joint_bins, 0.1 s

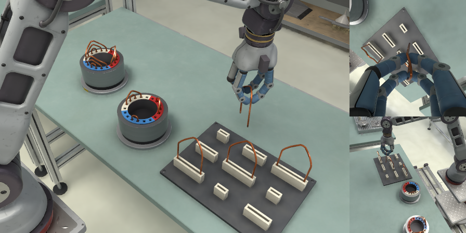R joints 27 26 86 0 67 9, 805 -263 1093, 0 0 -100, 81 -58 0, 0, tips 19 -7 146, 18 7 146, -18 7 146, -18 -7 146. Torso joints 409. Base. Camera 217 -539 1636, 54 46 -71, 66 -75 1

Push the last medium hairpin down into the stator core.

125 123 135 128 125 145 1 128 128 128 128 128 128 128 128 128 128 128 128 128 128 128 128
